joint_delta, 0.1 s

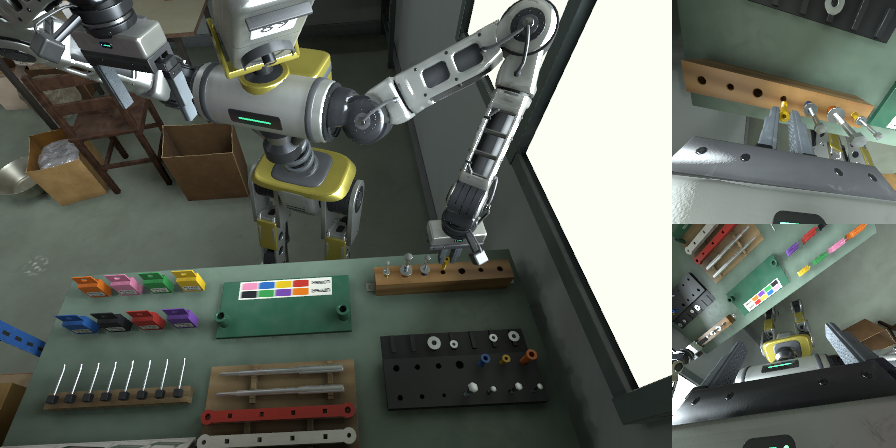R joints 138 20 -77 88 -41 115 -95, 274 -51 544, 0 0 -100, 0 -100 0, 110. L joints 32 130 -79 138 87 -40 35, 143 439 124, 0 0 -100, 37 -93 0, 15. Torso joints 448. Base. Camera 634 390 881, -54 -24 -81, -33 94 -6

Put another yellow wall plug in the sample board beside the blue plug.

L498492499494496501503485 B500500500
